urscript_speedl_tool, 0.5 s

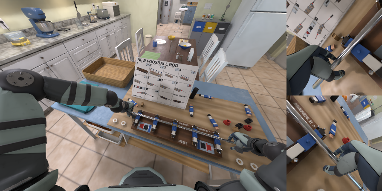R 464 544 155, -2 100 -8, 32 8 95, 18, tips 13 18 105, 13 60 106, 6 37 60, -8 34 55. L -85 546 348, -2 100 -7, -32 -7 -94, 18, tips 12 -18 104, 13 -61 105, 5 -35 61, -9 -34 55. Base. Camera 1412, 0 73 68, 100 0 0

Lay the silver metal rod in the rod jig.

speedl(in_tool([-0.002, 0.000, -0.004, 0.00, 0.00, 0.00]), a=5) # right
rq_move(197) # right
set_thumb([0.000, 0.000, 0.000]) # right
set_index([0.000, 0.000, 0.000]) # right
set_middle([-0.002, 0.000, 0.005]) # right
set_ring([0.000, 0.000, 0.000]) # right
speedl(in_tool([0.000, 0.001, -0.005, 0.00, 0.00, 0.00]), a=5) # left
rq_move(194) # left
set_thumb([0.000, 0.000, 0.000]) # left
set_index([0.000, 0.000, 0.000]) # left
set_middle([0.000, -0.004, 0.004]) # left
set_ring([0.000, 0.000, 0.000]) # left
set_base([0.000, 0.000, 0.000])
